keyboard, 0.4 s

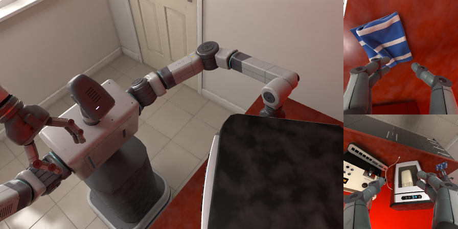R -301 506 300, 47 87 -18, 36 0 93, 69, tips 0 -44 146, 12 43 146, -12 43 147. L 328 892 582, 11 99 -6, 96 -12 -25, 46, tips 0 32 146, 12 -31 147, -12 -31 147. Camera 1868, -7 78 62, 100 9 0

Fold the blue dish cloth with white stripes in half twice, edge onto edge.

L> a6 f12 w1 i2 q18 j9 x21 thumb 0 -10 -3 index 0 7 -2 middle 0 7 -3
